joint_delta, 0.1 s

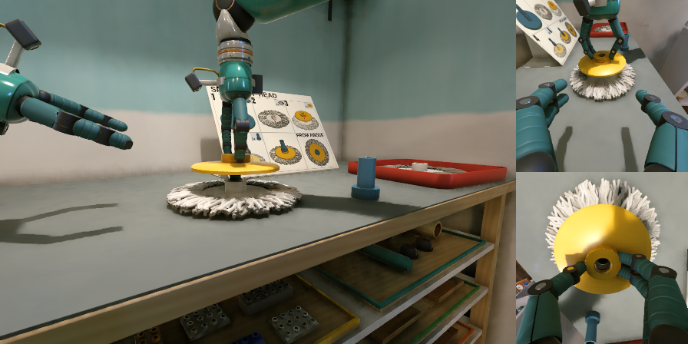R joints -35 146 66 83 -62 80 -125, 555 -266 86, 0 0 -100, 94 -33 0, 43, tips 0 -30 145, 12 30 147, -12 30 146. L joints 88 45 -40 92 -72 52 -137, 556 -80 115, 0 -93 -38, -99 4 -10, 99, tips 0 59 146, 12 -58 147, -12 -58 147. Torso joints 333. Base. Camera 166 -51 114, 82 -55 -14, -56 -83 0

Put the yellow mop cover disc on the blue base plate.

R496500497503498493501485t500518495i500485496m500485497 L500500500500500500500501t500500500i500500500m500500500 B500500500
